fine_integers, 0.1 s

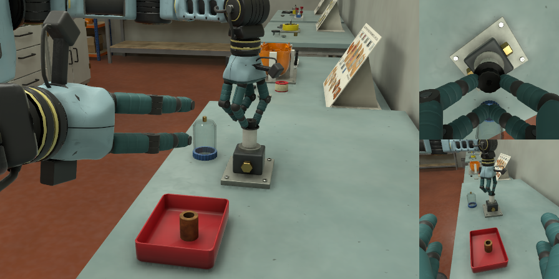R 573 -168 263, -2 97 -24, 100 2 -1, 112, tips 19 -66 131, 19 66 131, -19 66 131, -19 -66 131. L 559 285 122, 0 0 -100, -42 -91 0, 18, tips 19 17 130, 19 -17 130, -19 -5 126, -19 5 126. Base. Camera 834 -560 410, -36 86 -35, 92 38 0
57282,-16792,26334,-13674,-13908,-10650,11170,1858,-6586,13115,1857,6570,13121,-1857,6570,13121,-1857,-6570,13121,55867,28494,12182,30685,-6712,-19,1847,1854,1718,12996,1857,-1749,13047,-1857,-476,12616,-1857,510,12621,0,0,0

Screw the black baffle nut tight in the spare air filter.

57247,-16762,26358,-13686,-13901,-10631,11170,1858,-6583,13117,1857,6567,13123,-1857,6567,13123,-1857,-6567,13123,56059,28848,12220,29899,-9622,-34,401,1884,-961,11684,1957,2155,10548,-1857,1923,10919,-1857,-1889,10924,-2,-3,0
